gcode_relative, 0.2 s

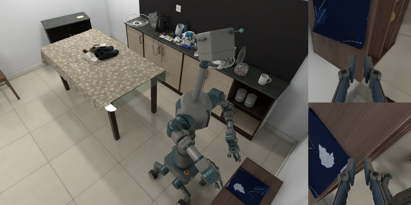R 416 -78 682, 53 12 -84, -58 -67 -46, 16. L 395 202 706, 57 1 -82, -82 -10 -57, 16. Base. Camera 524 -879 2235, -51 48 -71, 69 73 0

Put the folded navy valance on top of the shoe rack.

T1 G91 G1 X0.5 Y-9.9 Z1.8 A-2.4 B1.0 C6.5 S16.0
T2 G91 G1 X0.5 Y3.2 Z6.5 A-0.4 B0.9 C0.7 S15.7
